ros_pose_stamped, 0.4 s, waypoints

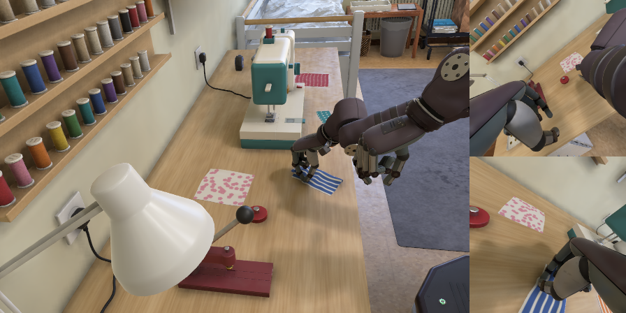R 694 -46 16, 3 -1 -100, 88 -47 3, 0, tips 15 34 140, 15 45 142, 7 35 80, -9 32 70, -22 32 63. L 544 203 203, 0 0 -100, -100 0 0, 8, tips 15 -24 139, 15 -60 141, 7 -35 80, -9 -32 70, -22 -32 62. Camera 677 841 674, 20 -81 -55, -98 -19 -8
right_pose: {position: {x: 0.6945, y: -0.0456, z: 0.0163}, orientation: {x: 0.856, y: 0.517, z: 0.008, w: 0.012}}
right_gripper: {position: 0.0000}
right_thumb: {thumb_x: 0.0145, thumb_y: 0.0344, thumb_z: 0.1405}
right_index: {index_x: 0.0151, index_y: 0.0446, index_z: 0.1418}
right_middle: {middle_x: 0.0067, middle_y: 0.0348, middle_z: 0.0801}
right_ring: {ring_x: -0.0088, ring_y: 0.0324, ring_z: 0.0697}
right_little: {little_x: -0.0221, little_y: 0.0315, little_z: 0.0628}
left_pose: {position: {x: 0.5437, y: 0.2029, z: 0.2033}, orientation: {x: 0.706, y: -0.708, z: 0.000, w: 0.000}}
left_gripper: {position: 0.0082}
left_thumb: {thumb_x: 0.0149, thumb_y: -0.0242, thumb_z: 0.1395}
left_index: {index_x: 0.0152, index_y: -0.0600, index_z: 0.1406}
left_middle: {middle_x: 0.0068, middle_y: -0.0348, middle_z: 0.0801}
left_ring: {ring_x: -0.0089, ring_y: -0.0318, ring_z: 0.0698}
left_little: {little_x: -0.0222, little_y: -0.0320, little_z: 0.0623}

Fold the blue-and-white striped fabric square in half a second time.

right_pose: {position: {x: 0.6938, y: -0.0464, z: 0.0127}, orientation: {x: 0.856, y: 0.516, z: 0.007, w: 0.012}}
right_thumb: {thumb_x: 0.0151, thumb_y: 0.0319, thumb_z: 0.1390}
right_index: {index_x: 0.0155, index_y: 0.0502, index_z: 0.1403}
right_middle: {middle_x: 0.0067, middle_y: 0.0349, middle_z: 0.0791}
right_ring: {ring_x: -0.0088, ring_y: 0.0324, ring_z: 0.0690}
right_little: {little_x: -0.0221, little_y: 0.0315, little_z: 0.0621}
left_pose: {position: {x: 0.5438, y: 0.2029, z: 0.2032}, orientation: {x: 0.706, y: -0.708, z: 0.000, w: 0.000}}
left_thumb: {thumb_x: 0.0144, thumb_y: -0.0235, thumb_z: 0.1397}
left_index: {index_x: 0.0147, index_y: -0.0593, index_z: 0.1409}
left_middle: {middle_x: 0.0067, middle_y: -0.0355, middle_z: 0.0795}
left_ring: {ring_x: -0.0089, ring_y: -0.0322, ring_z: 0.0695}
left_little: {little_x: -0.0222, little_y: -0.0320, little_z: 0.0624}
